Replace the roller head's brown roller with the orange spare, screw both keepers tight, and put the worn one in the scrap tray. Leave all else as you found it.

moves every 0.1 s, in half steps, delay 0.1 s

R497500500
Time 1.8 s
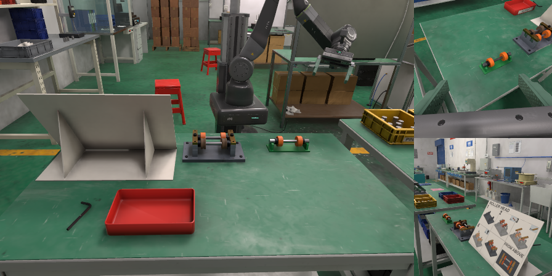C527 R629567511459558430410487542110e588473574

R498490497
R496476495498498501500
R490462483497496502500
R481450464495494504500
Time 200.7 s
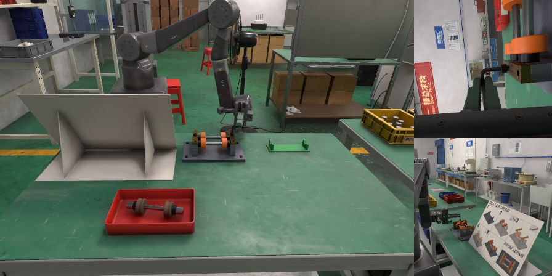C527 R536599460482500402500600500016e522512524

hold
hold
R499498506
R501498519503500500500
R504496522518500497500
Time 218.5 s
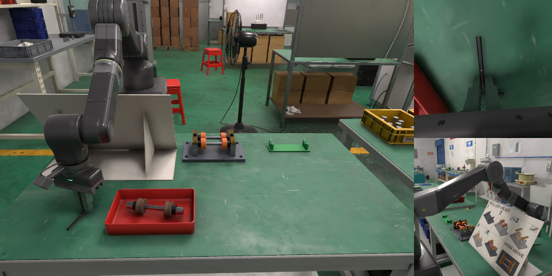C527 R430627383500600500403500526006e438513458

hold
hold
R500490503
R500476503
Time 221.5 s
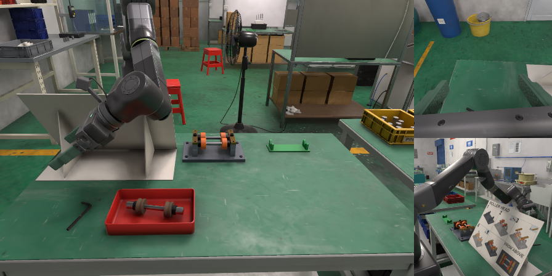C527 R424581382420557484480500598110e456499467

hold
hold
hold
hold
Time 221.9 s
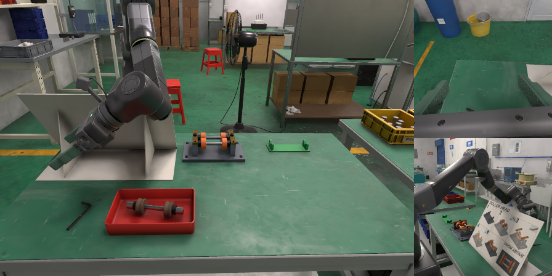C527 R424581382420557484480500598110e456499467

done
